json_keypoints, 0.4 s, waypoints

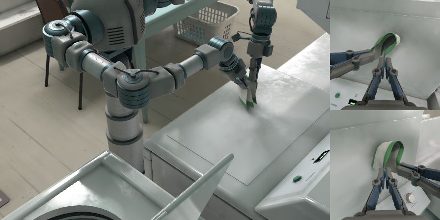R 467 182 113, 12 52 -85, 12 84 53, 2. L 474 231 124, 4 -20 -98, -4 98 -20, 2. Base. Camera 1154 -902 1018, -55 55 -63, 73 69 -3
{"right": {"points": [452.5, 119.3, 214.3, 465.5, 172.6, 107.0, 468.2, 191.0, 118.7]}, "left": {"points": [468.5, 254.4, 241.7, 473.1, 241.5, 122.0, 474.0, 219.9, 126.4]}, "base": [0.0, 0.0, 0.000]}

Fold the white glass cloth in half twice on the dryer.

{"right": {"points": [460.4, 8.4, 173.3, 471.5, 88.9, 84.4, 472.0, 102.9, 99.6]}, "left": {"points": [470.0, 125.1, 239.1, 478.8, 142.7, 120.3, 477.6, 122.6, 118.9]}, "base": [0.0, -0.2, 0.000]}
